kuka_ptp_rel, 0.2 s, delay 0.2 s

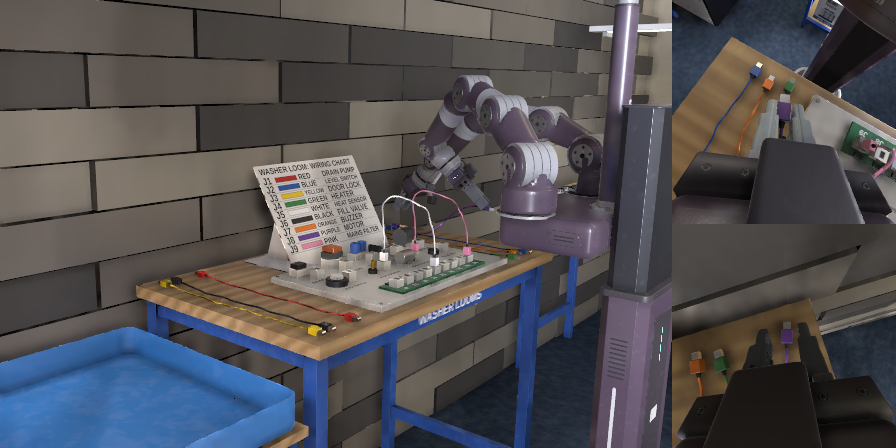R joints 7 63 8 62 0 6 0, 731 -270 61, 66 -8 -75, -12 -99 0, 32. L joints -32 48 12 70 -146 -81 37, 344 -131 136, -65 -24 -72, -35 94 0, 17. Torso joints 747. Base. Camera -636 1673 479, 63 -75 -20, -76 -65 1

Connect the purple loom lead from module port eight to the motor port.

R: PTP_REL {A1 0.30, A2 -3.46, A3 10.82, A4 -7.37, A5 15.63, A6 -1.75, A7 -16.42}
R: GRIP(34.7)
L: PTP_REL {A1 -0.01, A2 0.59, A3 -1.71, A4 1.14, A5 0.00, A6 0.03, A7 -0.01}
L: GRIP(0.0)
SET_torso({t1 -1.7})
